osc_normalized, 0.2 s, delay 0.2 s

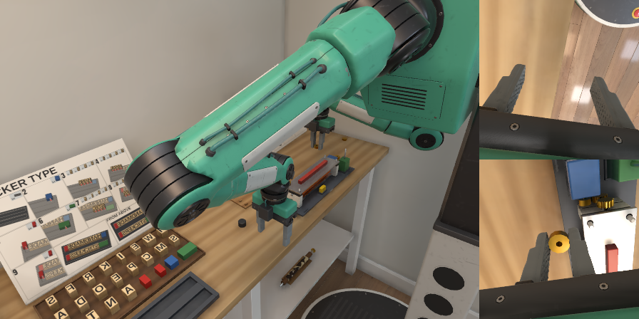R 415 -212 115, 0 -1 -100, -100 0 0, 21. L 264 271 90, 0 1 -100, -100 0 0, 73. Base. Camera -131 801 694, 60 -63 -49, -74 -67 -5

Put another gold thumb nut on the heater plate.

[-0.103, 0.281, 0.005, 0.000, 0.000, 0.000, 0.81, 0.000, 0.002, -0.001, 0.000, 0.000, 0.000, -0.34, 0.000, 0.000, 0.000]
